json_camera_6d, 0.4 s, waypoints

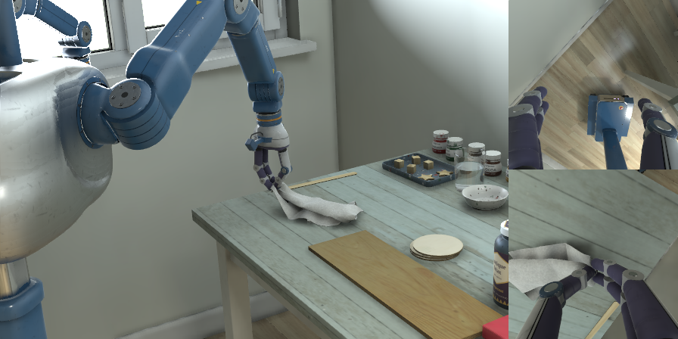R 48 30 1912, 9 94 34, -80 -14 59, 0, tips 0 -6 146, 12 5 147, -12 5 148. L -439 -123 2117, 7 94 34, 95 4 -32, 126, tips 0 75 145, 12 -74 147, -12 -74 147. Camera 759, -8 -94 -34
{"right": {"position": [0.048, 0.030, 1.912], "rotation": [-0.596, 0.325, -0.735, -0.798, -0.136, 0.587], "gripper": 0.000, "thumb": [0.000, -0.006, 0.146], "index": [0.012, 0.005, 0.147], "middle": [-0.012, 0.005, 0.148]}, "left": {"position": [-0.439, -0.123, 2.117], "rotation": [0.313, -0.345, 0.885, 0.947, 0.041, -0.319], "gripper": 0.126, "thumb": [0.000, 0.075, 0.145], "index": [0.012, -0.074, 0.147], "middle": [-0.012, -0.074, 0.147]}}

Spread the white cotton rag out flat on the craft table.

{"right": {"position": [0.011, 0.063, 1.935], "rotation": [-0.588, 0.331, -0.738, -0.804, -0.145, 0.576], "gripper": 0.000, "thumb": [0.000, 0.012, 0.137], "index": [0.012, -0.009, 0.140], "middle": [-0.012, -0.010, 0.140]}, "left": {"position": [-0.439, -0.123, 2.117], "rotation": [0.313, -0.346, 0.884, 0.947, 0.040, -0.319], "gripper": 0.126, "thumb": [0.000, 0.075, 0.145], "index": [0.012, -0.074, 0.147], "middle": [-0.012, -0.074, 0.147]}}
